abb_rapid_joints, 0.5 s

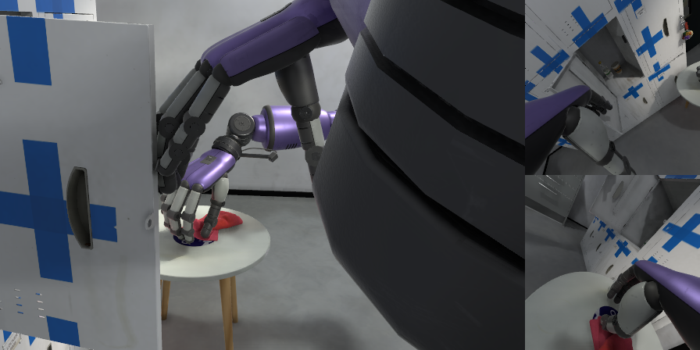R joints 35 62 -22 91 104 -52 -57, 780 -549 437, 14 19 -97, 60 76 24, 49, tips 25 45 217, 36 120 219, 7 120 219, -22 121 213, -48 124 191. L joints 113 17 -74 121 -116 109 -86, 662 3 815, 0 0 -100, -100 0 0, 168, tips 26 18 216, 37 -182 218, 7 -183 219, -22 -184 213, -49 -181 180. Torso joints 131. Camera 681 562 1010, -6 -94 -33, -100 5 6
T_ROB_R: MoveAbsJ [34.6,62.0,-21.6,90.6,103.5,-52.4,-56.6], vmax, fine, tool0;
T_ROB_R: g_MoveTo 49.3;
T_ROB_R: Set_thumb [25.2,44.7,217.2];
T_ROB_R: Set_index [36.4,120.2,219.1];
T_ROB_R: Set_middle [7.0,120.2,219.3];
T_ROB_R: Set_ring [-21.6,121.5,212.8];
T_ROB_R: Set_little [-47.8,124.4,191.0];
T_ROB_L: MoveAbsJ [112.8,17.5,-73.9,120.9,-115.5,109.4,-85.5], vmax, fine, tool0;
T_ROB_L: g_MoveTo 168.0;
T_ROB_L: Set_thumb [26.3,18.5,216.2];
T_ROB_L: Set_index [36.9,-182.4,218.3];
T_ROB_L: Set_middle [6.9,-182.9,219.3];
T_ROB_L: Set_ring [-21.9,-184.0,212.8];
T_ROB_L: Set_little [-49.1,-180.7,180.1];
Set_torso [130.6];

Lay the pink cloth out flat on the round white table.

T_ROB_R: MoveAbsJ [37.2,59.7,-25.5,95.1,97.1,-49.2,-49.1], vmax, fine, tool0;
T_ROB_R: g_MoveTo 50.2;
T_ROB_R: Set_thumb [26.4,43.9,217.5];
T_ROB_R: Set_little [-47.8,124.5,191.0];
T_ROB_L: MoveAbsJ [113.0,17.4,-73.8,120.8,-115.4,109.5,-85.6], vmax, fine, tool0;
Set_torso [128.8];
